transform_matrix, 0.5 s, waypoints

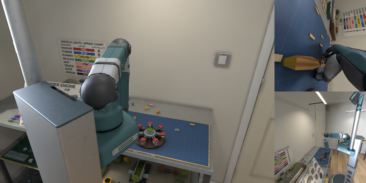R 445 248 12, 57 -17 -80, 29 96 0, 13, tips 17 27 106, 17 67 107, 6 44 69. Base. Camera -278 -458 794, 66 59 -47, 66 -75 -1
matrix: -0.767 0.286 0.575 0.445 0.228 0.958 -0.171 0.248 -0.600 0.000 -0.800 0.012; gripper: 0.013; thumb: 0.017 0.027 0.106; index: 0.017 0.067 0.107; middle: 0.006 0.044 0.069
base: 0.000 0.000 0.000

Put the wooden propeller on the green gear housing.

matrix: -0.767 0.285 0.575 0.444 0.228 0.959 -0.170 0.248 -0.600 0.001 -0.800 0.019; gripper: 0.010; thumb: 0.017 0.030 0.106; index: 0.017 0.066 0.107; middle: 0.006 0.045 0.065
